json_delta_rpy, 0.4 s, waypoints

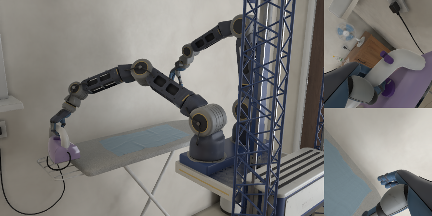R 653 -81 1195, 0 0 -100, 100 0 0, 81, tips 13 -10 103, 18 89 104, 3 90 105, -11 90 102. L 745 546 1024, -1 0 -100, -1 -100 0, 0, tips 13 -41 98, 18 -46 102, 3 -39 101, -10 -44 98. Camera -620 1012 1498, 76 -60 -25, -62 -79 0

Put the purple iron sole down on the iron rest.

{"right": {"position": {"x": -0.1, "y": 0.0, "z": 0.0}}, "left": {"position": {"x": 3.9, "y": 15.7, "z": -30.9}, "rotation": {"roll": 0.5, "pitch": -0.4, "yaw": 0.2}, "thumb": {"thumb_x": 5.0, "thumb_y": -29.0, "thumb_z": -20.0}, "index": {"index_x": -2.5, "index_y": 28.3, "index_z": -18.8}, "middle": {"middle_x": 1.2, "middle_y": 2.3, "middle_z": -2.0}, "ring": {"ring_x": 0.4, "ring_y": 3.2, "ring_z": -1.4}}}
